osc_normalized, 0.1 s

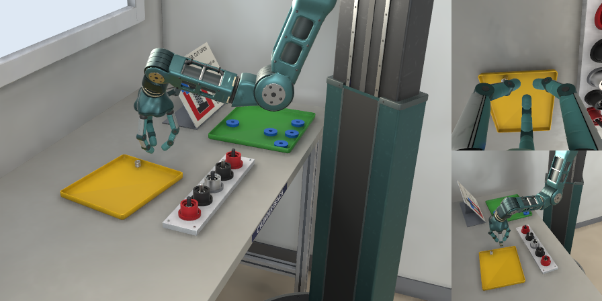R 331 -316 899, -1 1 -100, 21 98 0, 26, tips 0 -22 152, 18 11 152, -18 11 152. Base. Camera 1043 892 1576, -55 -71 -45, -79 61 1

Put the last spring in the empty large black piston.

[0.054, -0.072, -0.038, 0.001, -0.001, 0.012, 0.64, 0.000, 0.000, 0.000, 0.000, 0.000, 0.000, 0.000, 0.000, 0.000, 0.000, 0.000, 0.000]
